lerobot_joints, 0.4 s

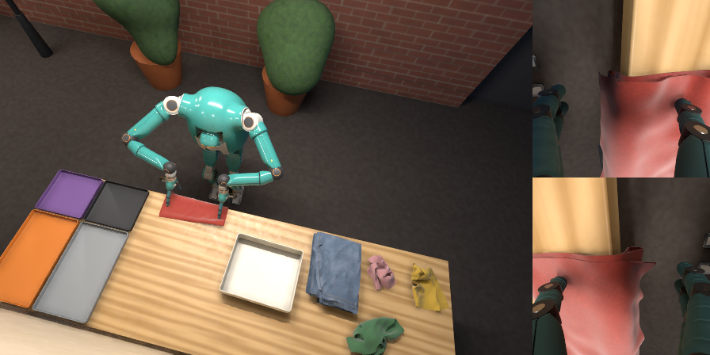R joints 65 56 -65 118 -131 82 77, 457 -165 792, 31 -1 -95, -95 1 -31, 126, tips 0 -76 145, 12 74 147, -12 74 147. L joints 62 54 -61 117 -132 84 74, 459 160 793, 32 0 -95, 95 -1 32, 126, tips 0 75 146, 12 -74 147, -12 -74 147. Torso joints 455. Base. Camera 1114 493 2483, -48 -6 -87, -22 97 5
{"right_j1.pos": 65.1, "right_j2.pos": 55.5, "right_j3.pos": -65.1, "right_j4.pos": 117.7, "right_j5.pos": -131.1, "right_j6.pos": 81.6, "right_j7.pos": 76.7, "right_grip.pos": 100, "right_thumb_x.pos": 0.0, "right_thumb_y.pos": -76.1, "right_thumb_z.pos": 144.8, "right_index_x.pos": 11.5, "right_index_y.pos": 74.1, "right_index_z.pos": 146.7, "right_middle_x.pos": -11.5, "right_middle_y.pos": 74.4, "right_middle_z.pos": 146.9, "left_j1.pos": 61.8, "left_j2.pos": 53.6, "left_j3.pos": -60.5, "left_j4.pos": 117.2, "left_j5.pos": -132.5, "left_j6.pos": 83.8, "left_j7.pos": 73.7, "left_grip.pos": 100, "left_thumb_x.pos": 0.0, "left_thumb_y.pos": 75.3, "left_thumb_z.pos": 145.7, "left_index_x.pos": 11.5, "left_index_y.pos": -74.1, "left_index_z.pos": 146.9, "left_middle_x.pos": -11.5, "left_middle_y.pos": -73.8, "left_middle_z.pos": 147.0, "t1.pos": 455.4, "forward.pos": 0.0, "left.pos": 0.0, "turn_left.pos": 0.0}

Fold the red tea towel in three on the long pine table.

{"right_j1.pos": 65.2, "right_j2.pos": 55.4, "right_j3.pos": -65.0, "right_j4.pos": 117.3, "right_j5.pos": -130.7, "right_j6.pos": 81.6, "right_j7.pos": 76.5, "right_grip.pos": 100, "right_thumb_x.pos": 0.0, "right_thumb_y.pos": -71.9, "right_thumb_z.pos": 146.5, "right_index_x.pos": 11.5, "right_index_y.pos": 74.0, "right_index_z.pos": 147.0, "right_middle_x.pos": -11.5, "right_middle_y.pos": 74.3, "right_middle_z.pos": 147.0, "left_j1.pos": 62.0, "left_j2.pos": 53.4, "left_j3.pos": -60.5, "left_j4.pos": 116.7, "left_j5.pos": -132.0, "left_j6.pos": 83.7, "left_j7.pos": 73.3, "left_grip.pos": 100, "left_thumb_x.pos": 0.0, "left_thumb_y.pos": 72.2, "left_thumb_z.pos": 146.0, "left_index_x.pos": 11.5, "left_index_y.pos": -74.0, "left_index_z.pos": 146.9, "left_middle_x.pos": -11.5, "left_middle_y.pos": -74.0, "left_middle_z.pos": 147.0, "t1.pos": 455.2, "forward.pos": -0.1, "left.pos": 0.0, "turn_left.pos": 0.0}
